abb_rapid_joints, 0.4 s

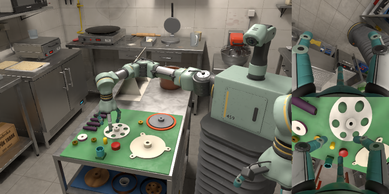R joints 76 89 -73 100 -127 114 38, 356 -561 97, 0 0 -100, -43 90 0, 75, tips 0 -45 147, 39 23 147, -39 23 147. L joints 120 40 -96 91 -113 129 -85, 490 235 304, 0 0 -100, 0 -100 0, 142, tips 0 82 147, 71 -41 147, -71 -41 147. Torso joints 375. Base. Camera 952 290 779, -63 -62 -46, -69 72 -3
T_ROB_R: MoveAbsJ [75.9,89.5,-72.8,100.2,-127.3,113.8,37.7], vmax, fine, tool0;
T_ROB_R: g_MoveTo 74.8;
T_ROB_R: Set_thumb [0.0,-45.5,146.9];
T_ROB_R: Set_index [39.3,22.7,146.6];
T_ROB_R: Set_middle [-39.2,22.7,146.9];
T_ROB_L: MoveAbsJ [120.2,40.4,-95.9,90.9,-113.3,129.4,-84.6], vmax, fine, tool0;
T_ROB_L: g_MoveTo 142.1;
T_ROB_L: Set_thumb [0.0,82.0,146.6];
T_ROB_L: Set_index [71.1,-41.1,146.5];
T_ROB_L: Set_middle [-71.1,-41.1,146.5];
Set_torso [375.2];
Set_base [0.0,0.0,0.0];

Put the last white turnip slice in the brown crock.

T_ROB_R: MoveAbsJ [76.4,83.3,-72.7,85.4,-130.0,114.6,28.2], vmax, fine, tool0;
T_ROB_R: g_MoveTo 75.2;
T_ROB_R: Set_thumb [0.0,-45.7,146.9];
T_ROB_R: Set_index [39.6,22.8,146.7];
T_ROB_R: Set_middle [-39.2,23.0,147.1];
T_ROB_L: MoveAbsJ [120.2,40.3,-96.0,90.8,-113.3,129.4,-84.6], vmax, fine, tool0;
